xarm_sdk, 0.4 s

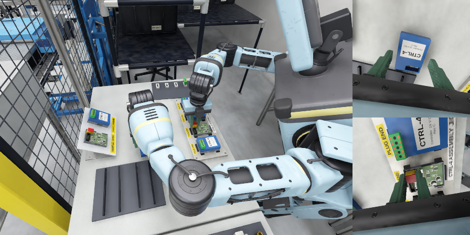R 442 50 47, 0 0 -100, -83 -55 0, 20. L 589 222 42, 0 0 -100, -79 -62 0, 73. Base. Camera 334 603 624, 24 -67 -70, -93 -36 3
right.set_servo_cartesian([441.8, 50.2, 46.6, 179.9, -0.2, -56.4])
right.set_gripper_position(153)
left.set_servo_cartesian([588.9, 222.0, 41.6, -179.8, 0.0, -51.8])
left.set_gripper_position(566)
base.move(0.0, 0.0, 0.0)

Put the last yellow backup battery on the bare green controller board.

right.set_servo_cartesian([441.8, 51.3, 36.4, 179.9, -0.2, -56.4])
right.set_gripper_position(88)
base.move(0.1, 0.0, 0.0)
